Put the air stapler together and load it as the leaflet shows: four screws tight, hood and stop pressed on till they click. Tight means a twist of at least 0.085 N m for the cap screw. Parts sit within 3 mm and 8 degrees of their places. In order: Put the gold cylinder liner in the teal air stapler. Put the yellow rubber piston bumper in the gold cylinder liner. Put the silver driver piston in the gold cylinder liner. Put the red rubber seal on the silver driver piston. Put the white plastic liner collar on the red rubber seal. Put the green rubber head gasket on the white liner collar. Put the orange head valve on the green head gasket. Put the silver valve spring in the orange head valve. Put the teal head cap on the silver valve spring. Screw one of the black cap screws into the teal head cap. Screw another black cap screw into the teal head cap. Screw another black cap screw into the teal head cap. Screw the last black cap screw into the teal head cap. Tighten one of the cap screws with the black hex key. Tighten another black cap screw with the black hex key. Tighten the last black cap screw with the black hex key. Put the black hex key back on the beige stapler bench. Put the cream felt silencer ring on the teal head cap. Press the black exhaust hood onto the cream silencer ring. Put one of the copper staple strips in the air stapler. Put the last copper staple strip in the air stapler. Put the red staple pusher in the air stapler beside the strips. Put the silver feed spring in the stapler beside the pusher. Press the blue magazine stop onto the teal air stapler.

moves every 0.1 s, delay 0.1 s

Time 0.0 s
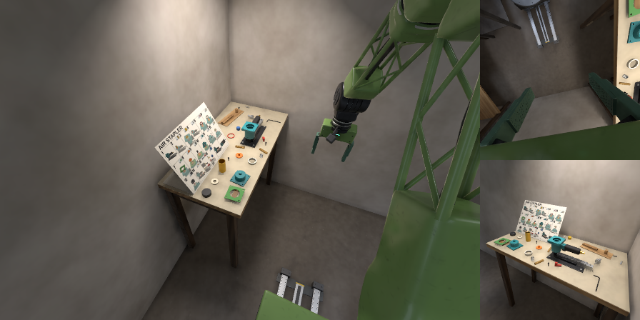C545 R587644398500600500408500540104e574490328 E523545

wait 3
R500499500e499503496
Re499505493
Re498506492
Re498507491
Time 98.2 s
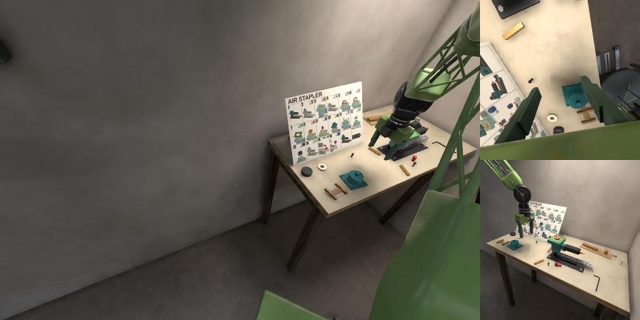C545 R640648404500600501532500405074e604501333 E523545

R459515471499502501500
R470512479
R482507486
R491503494500500500500
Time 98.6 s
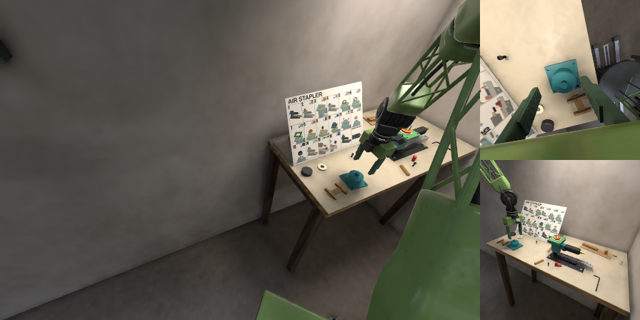C545 R623655392500600500529500404074e597497331 E523545

hold
hold
hold
hold
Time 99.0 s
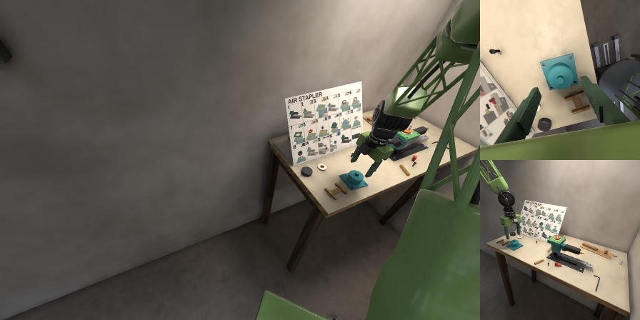C545 R621656391500600500529500404074e596497331 E523545

R500505500
R500512500
R501520500
R501525500500501500500
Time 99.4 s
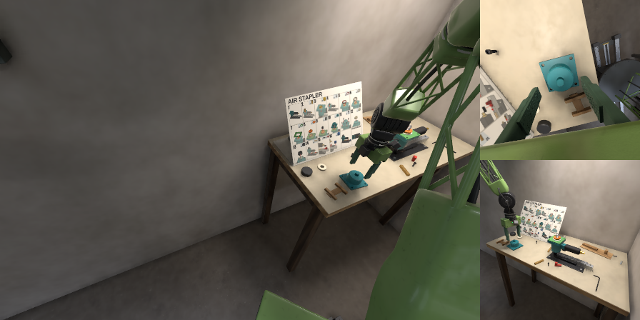C545 R621659391500600500529500404074e596498332 E523545

R500527500
R500523500
R500516500
R500509500
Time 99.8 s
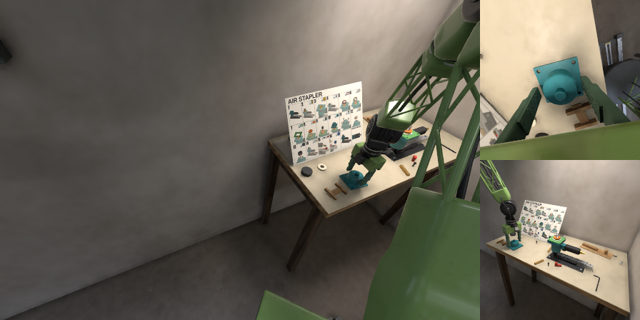C545 R621669391500600500528500404074e599504339 E523545

hold
R500501500
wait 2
R500500500500500500470
hold
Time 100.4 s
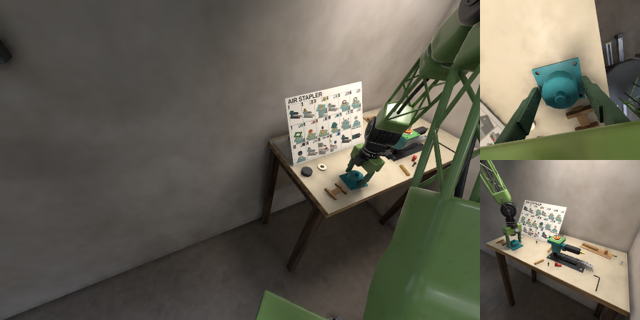C545 R621671391500600500528500404074e600505341 E523545

hold
hold
hold
hold
